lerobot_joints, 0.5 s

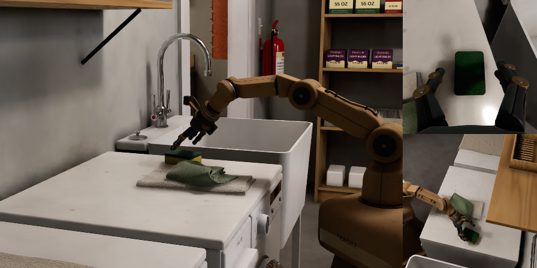R joints 54 56 42 -18 46 85, 383 -472 63, 34 -59 -73, -85 -53 4, 87, tips 0 -51 122, 10 51 123, -10 50 123. Torso joints 335. Camera 1028 967 415, -43 -88 -20, -90 44 -1
{"j1.pos": 53.9, "j2.pos": 55.6, "j3.pos": 42.4, "j4.pos": -18.5, "j5.pos": 45.9, "j6.pos": 84.5, "grip.pos": 82, "thumb_x.pos": 0.0, "thumb_y.pos": -51.2, "thumb_z.pos": 122.1, "index_x.pos": 9.7, "index_y.pos": 50.6, "index_z.pos": 123.3, "middle_x.pos": -9.7, "middle_y.pos": 50.1, "middle_z.pos": 123.2, "t1.pos": 334.6}

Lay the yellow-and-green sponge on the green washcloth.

{"j1.pos": 53.6, "j2.pos": 58.9, "j3.pos": 45.4, "j4.pos": -19.1, "j5.pos": 39.2, "j6.pos": 88.5, "grip.pos": 83, "thumb_x.pos": 0.0, "thumb_y.pos": -51.0, "thumb_z.pos": 122.0, "index_x.pos": 9.7, "index_y.pos": 50.5, "index_z.pos": 123.1, "middle_x.pos": -9.7, "middle_y.pos": 50.1, "middle_z.pos": 122.9, "t1.pos": 334.6}
